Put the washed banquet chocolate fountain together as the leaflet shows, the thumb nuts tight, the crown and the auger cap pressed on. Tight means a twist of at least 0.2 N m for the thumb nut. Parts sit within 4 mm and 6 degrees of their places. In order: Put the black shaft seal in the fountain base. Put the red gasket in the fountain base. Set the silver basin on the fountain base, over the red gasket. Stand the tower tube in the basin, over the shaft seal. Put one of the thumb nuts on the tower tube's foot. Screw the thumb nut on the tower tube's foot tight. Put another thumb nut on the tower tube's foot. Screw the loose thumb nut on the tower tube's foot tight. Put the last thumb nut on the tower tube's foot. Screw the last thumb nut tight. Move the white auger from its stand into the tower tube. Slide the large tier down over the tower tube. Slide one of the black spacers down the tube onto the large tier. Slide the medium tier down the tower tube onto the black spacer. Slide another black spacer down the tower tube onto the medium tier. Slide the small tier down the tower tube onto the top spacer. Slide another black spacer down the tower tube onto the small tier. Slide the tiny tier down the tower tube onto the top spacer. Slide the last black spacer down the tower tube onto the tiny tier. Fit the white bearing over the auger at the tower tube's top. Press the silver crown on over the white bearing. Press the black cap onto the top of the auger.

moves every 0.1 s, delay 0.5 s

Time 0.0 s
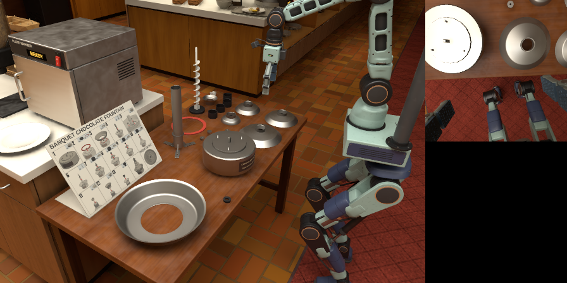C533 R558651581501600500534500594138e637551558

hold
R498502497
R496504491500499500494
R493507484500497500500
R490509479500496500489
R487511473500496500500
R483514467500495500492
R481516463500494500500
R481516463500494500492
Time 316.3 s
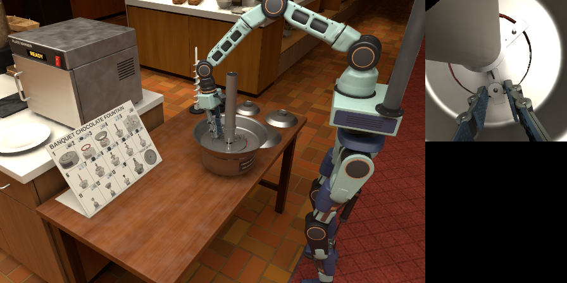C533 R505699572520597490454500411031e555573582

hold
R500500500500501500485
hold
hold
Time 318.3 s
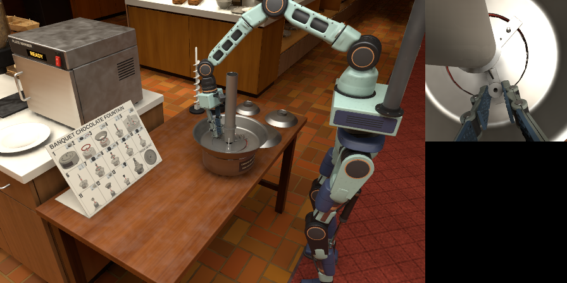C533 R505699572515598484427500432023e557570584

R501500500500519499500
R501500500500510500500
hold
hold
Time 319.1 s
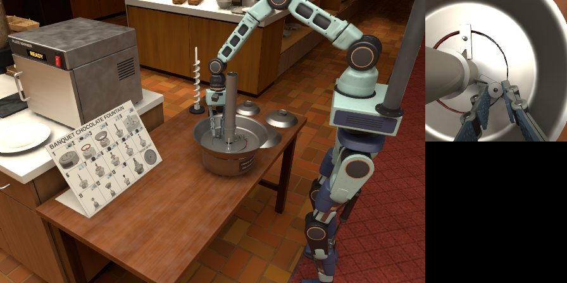C533 R507699572502598478401500489022e561564585

hold
R500500500
hold
hold
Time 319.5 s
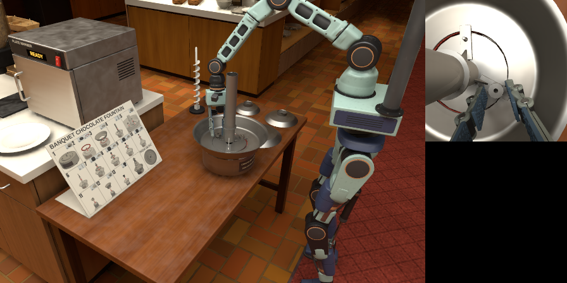C533 R507699572503597478401501489037e560564585

R500500500500498500500
R499500500500492500500e498501496
R499500500500486500500
R499500499500478500500
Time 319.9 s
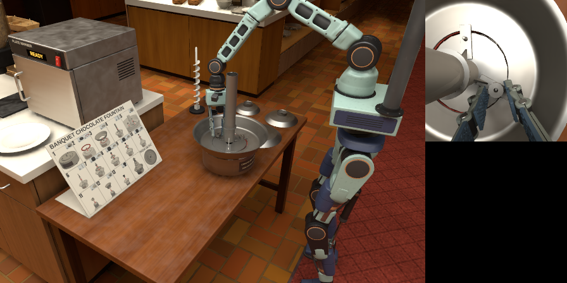C533 R507699572503597478401501489031e560564585

R498500499500472500500
R499500499500469500500
R499500499500469500500
R499501499500469500500
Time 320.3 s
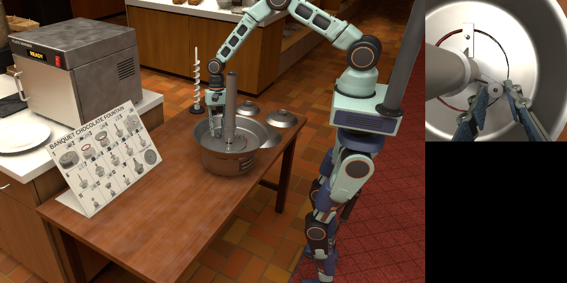C533 R507699572505597478402501478031e559565584

R498500499500469500500
R499500499500470500500
R500500499500471501500
R500500499500475500500
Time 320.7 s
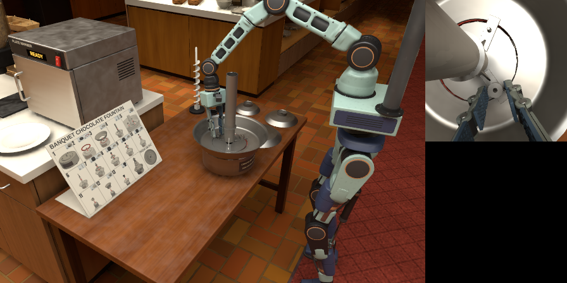C533 R506699572514597483422500438031e557570584

R499500498500481500500
R499501499500490500500
R500500500
hold
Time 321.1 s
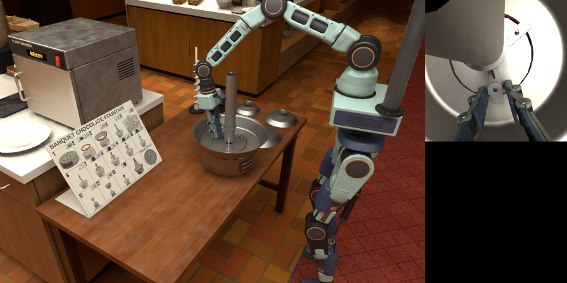C533 R505699572520598491458500409031e555573582

hold
R500500500500500500485
hold
hold
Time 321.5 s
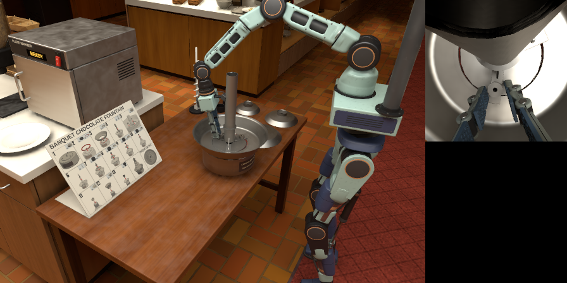C533 R504699572522597494475500403031e554574581

hold
hold
hold
R500500500500507500500
R500500501500516500500
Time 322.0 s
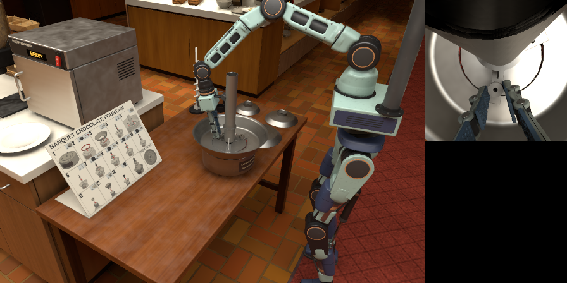C533 R504699572522597494475500403024e554573581

R501500501500523500500
R501500501500528500500
R501500501500531500500
R501500501500531500500
R501500500500531500500
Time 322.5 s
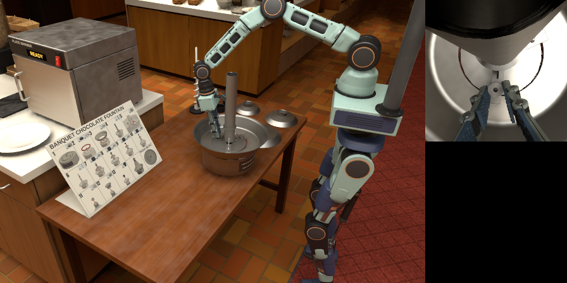C533 R505699572521597493468500405024e555573582

R501500500500530500500e504490498
R501500500500530499500
R501500500501530499500
R501500500501525499500
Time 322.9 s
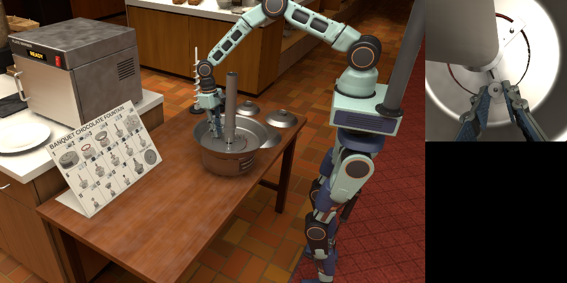C533 R505699572516598485431500428024e557570584

R501500500500518499500
R501500500500510500500
hold
hold
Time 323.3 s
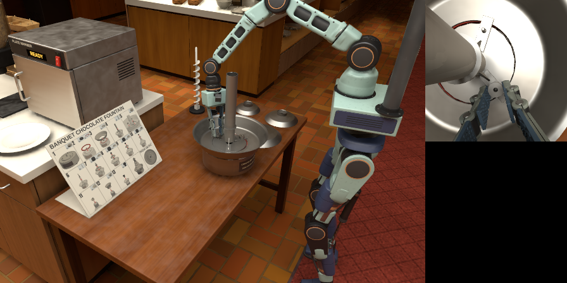C533 R506699572507597479406500467024e559566584

R500500500500499499515
R500500500500499499507
R500500500500500500500
hold
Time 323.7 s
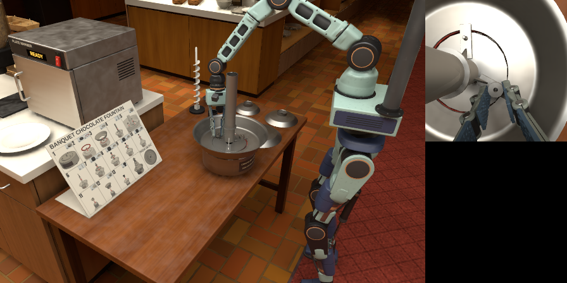C533 R507699572502598478401500490024e560564584

R499500500500499500500
R499500500500493500500
R499501500500485500500
R499500500500477500500
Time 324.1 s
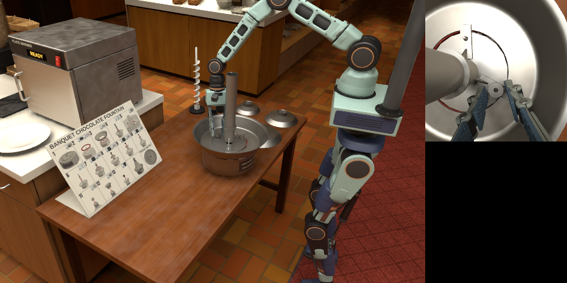C533 R507699572503598478401501489035e560564584

R499500500500472500500
R499500499500470500500
R499501499500469500500
R499501499500468500500
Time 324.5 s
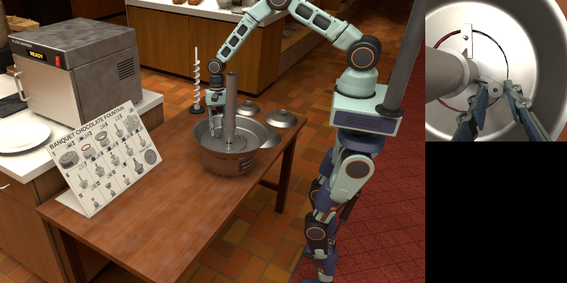C533 R506699572504598479402500482031e559565584

R499500499500469500500
R498500498500469500500
R499500499500470500500
R499500499500476500500
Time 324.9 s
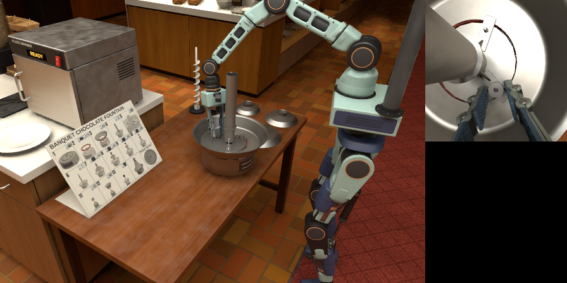C533 R506699572513598482418500443031e557570584

R500500499500482500500
R500500499500490500500
hold
hold
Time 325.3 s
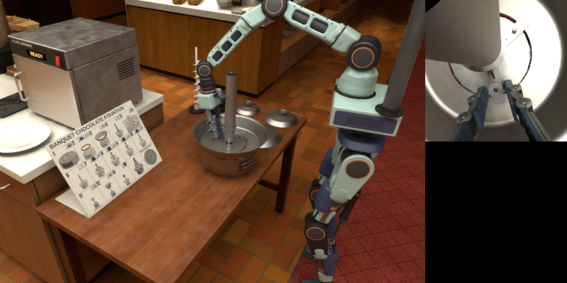C533 R505699572520598490454500411031e555573582

R500500500500500500485
hold
hold
hold
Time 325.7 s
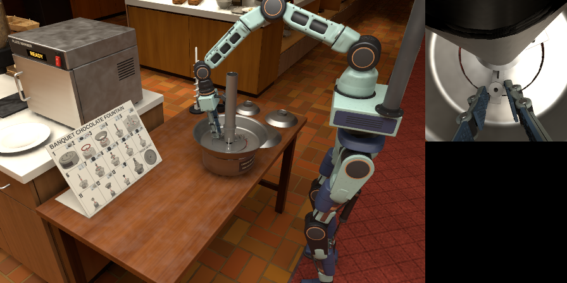C533 R504699572521598495475500403031e555574581

hold
hold
R500500500500508500504
R500500501500516500500
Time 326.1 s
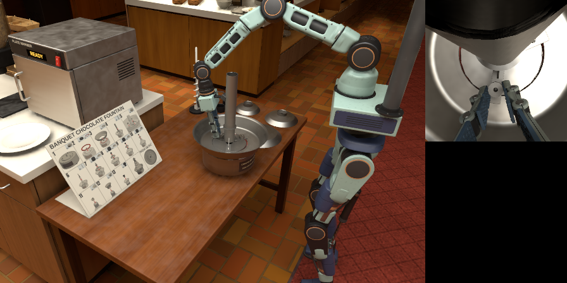C533 R504699572522598495475500403023e555574581

R501500501500523500500
R501500501500528500500
R502500501500530500500e504492502
R502500501500531500500
R502500500500531499500
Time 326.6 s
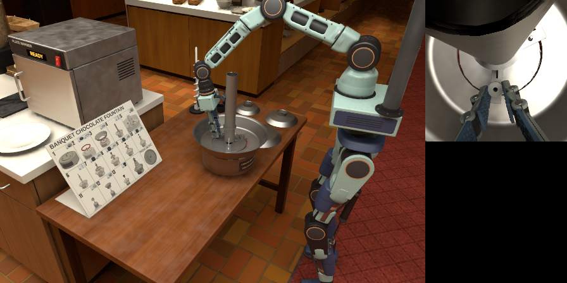C533 R504699572521598492464500407023e555573582

R502500500500530499500
R502500500500530499500
R501500500500530499500
R501500499500525499500
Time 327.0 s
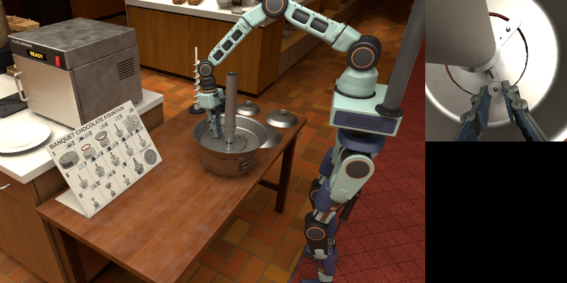C533 R505699572514598484427499432023e557570584

R501500499500519499500
R500500499500510499500
R500500499
hold
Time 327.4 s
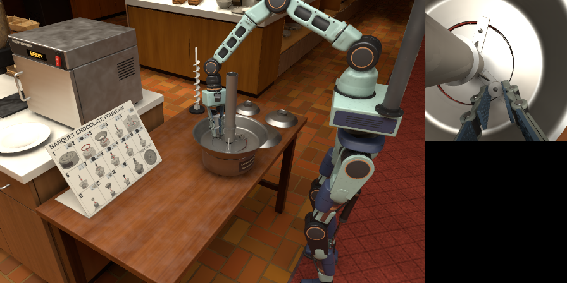C533 R506699572506597479404500472023e560566585

hold
R500500499500499500514
R500500499500499500508
hold
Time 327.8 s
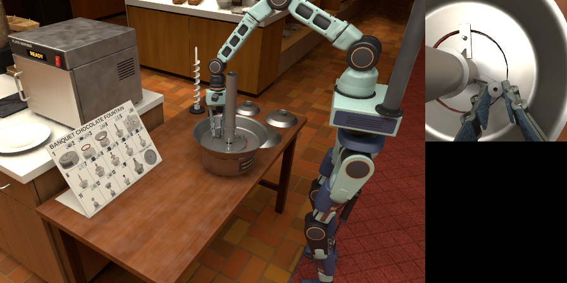C533 R507699572503597478401500490023e560564585

hold
R499500501500496500500
R499500501500489500500
R499500500500481500500
R499500499500474500500
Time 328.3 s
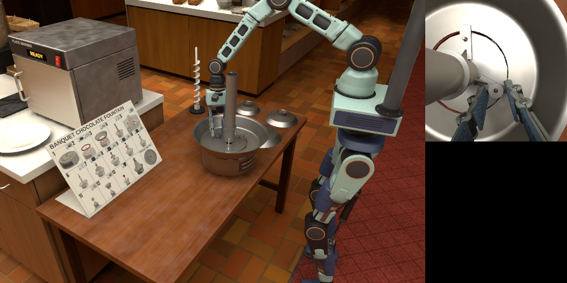C533 R507699572503597478401500489031e560564585

R499500499500470500500
R499500499500469500500
R498500499500469500500
R499501499500470500500e493507492
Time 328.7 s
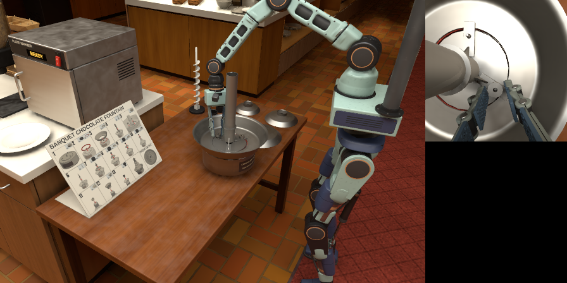C533 R506699572506597479404500473031e560566585

R499501499500470500500
R499500498501470500500
R499500499501472501500
R500500499500478500500
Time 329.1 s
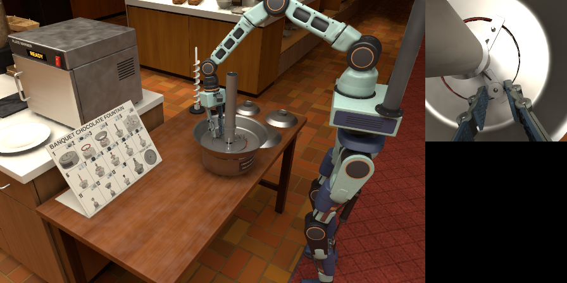C533 R505699572515597483426500433031e557571585

R500500499500486500500
R500500499500494500500
R500500500
hold
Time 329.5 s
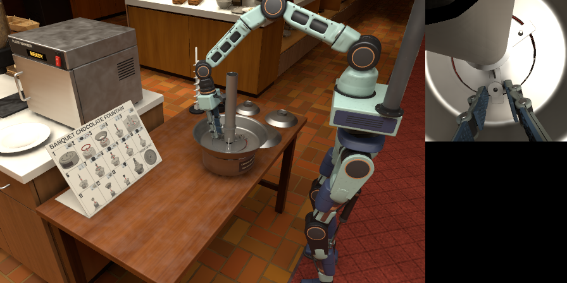C533 R505699572520598492463500407031e555573581

hold
hold
R500500500500500500485
hold
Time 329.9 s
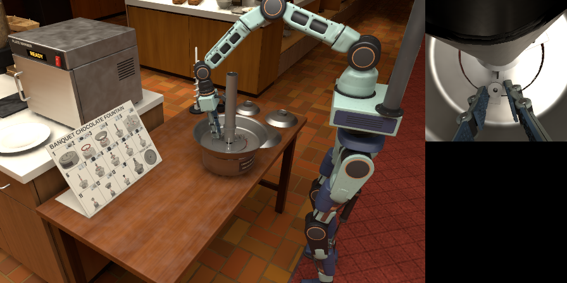C533 R504699572521598495475500403031e554573581

hold
hold
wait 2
R500500500500504500500
R500500501500509500500
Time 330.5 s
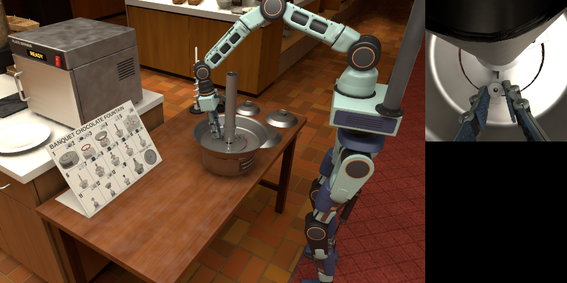C533 R504699572521598495475500403024e554573581

R500500501500513500500
R501500501500516500500
R501500501500517500500
R501500501500518500500
R501500501500518500500
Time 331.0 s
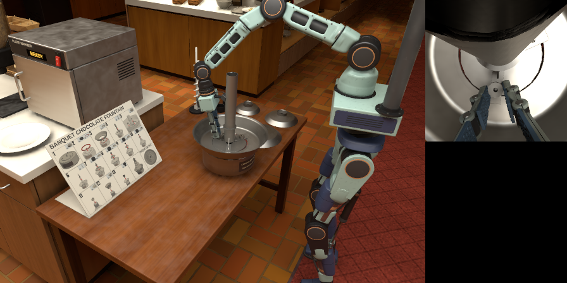C533 R504699572521598494471500404024e554573581

R501500501500517500500
R501500501500517500500
R501500501500517500500
R501500501500517500500
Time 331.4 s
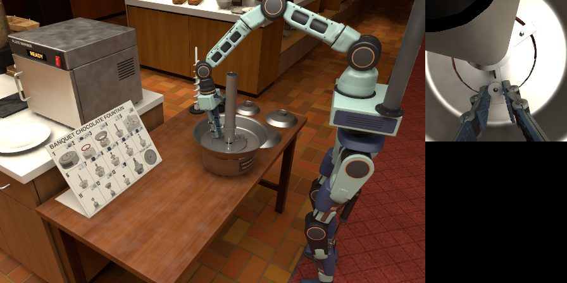C533 R505699572519598489449500414024e556572583

R501500501500517500500
R501500501500517500500
R501500501500517499500
R501500501500517499500
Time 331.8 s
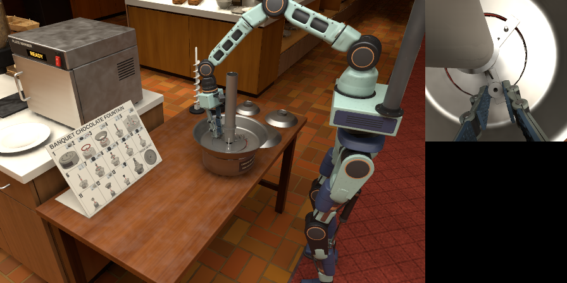C533 R505699572515598484428500431024e557570584

R501500500500517500500
R501500500501517500500
R501500500501517499500
R501500500500514499500
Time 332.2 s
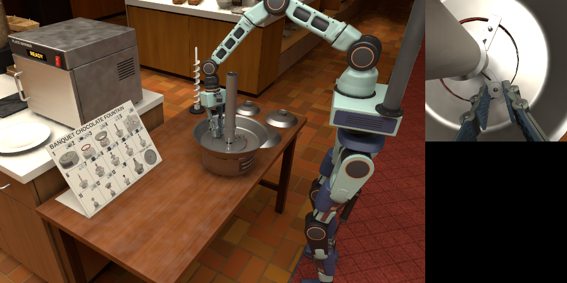C533 R506699572510598481412500452024e559568585

R501500500500510500500
R500500500500505500500
hold
hold
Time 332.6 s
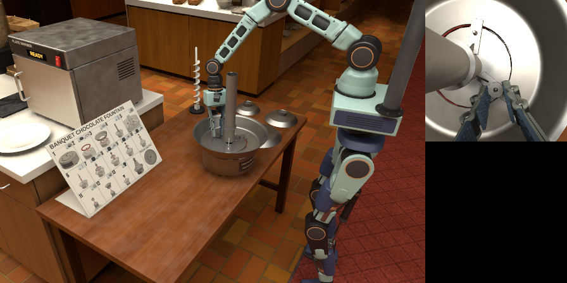C533 R506699572505598479403500476024e560565585

R500500500500500499515
R500500500500500500507
R500500500500500500500
hold
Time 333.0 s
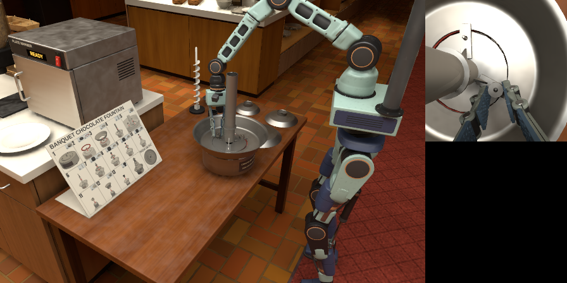C533 R507699572502598478401500489024e560564585

R500500500500496500500
R499500500500489500500
R499500499500481500500
R499501499500474500500
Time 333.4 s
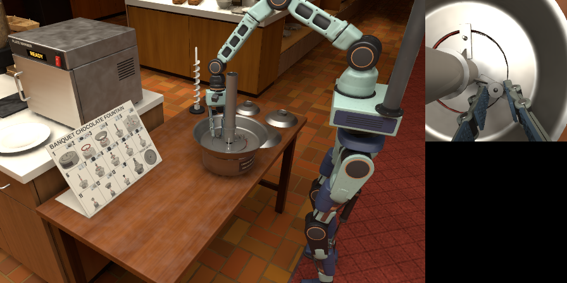C533 R507699572502598478401500489031e560564585

R499501500500471500500
R498500500500469500500e493510495
R499500499500469500500
R499500499500469500500
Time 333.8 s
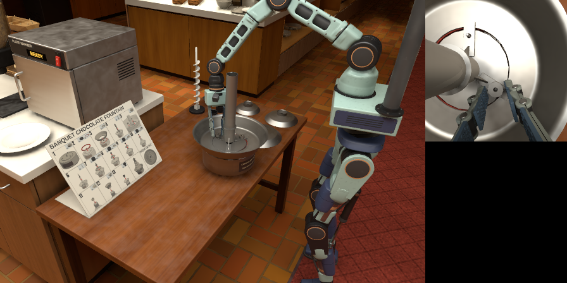C533 R506699572506598479404500473031e560566585

R499500499500469500500
R499500498500469500500
R499500498501472500500
R499500499501478500500
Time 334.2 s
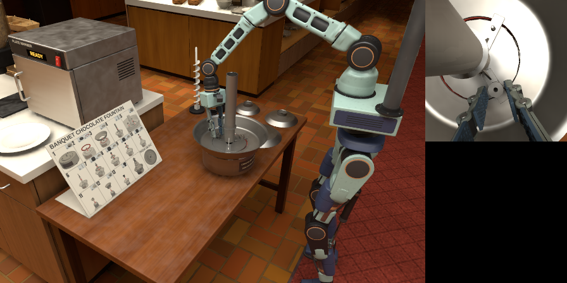C533 R506700572515598483425500433031e557570584

R500501499500486500500
hold
R500500500
hold
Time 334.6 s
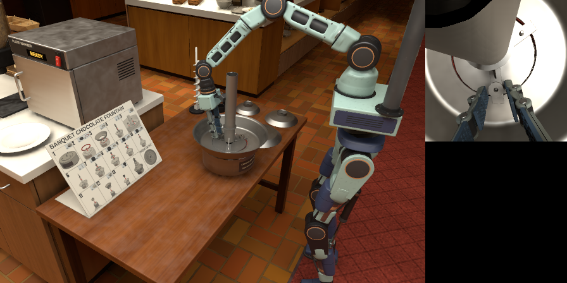C533 R505699572521598492463500407031e555573582

hold
R500500500500500500485
hold
hold
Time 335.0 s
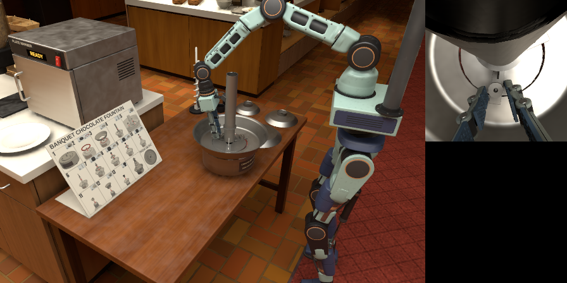C533 R504700572521598495475500403031e554574581

hold
hold
hold
hold
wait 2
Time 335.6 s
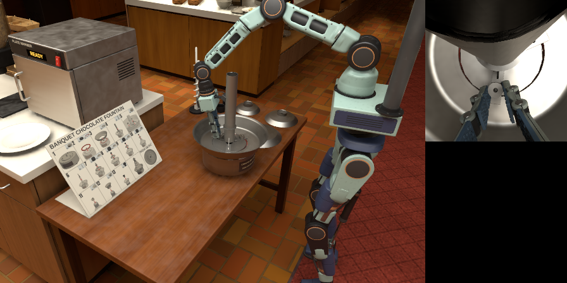C533 R504700572521598495475500403023e554574581

R500500501500504500500
R500500501500509500500
R500500501500513500500
R500500501500516500500
R500500502500517500500
R500500502500517500500
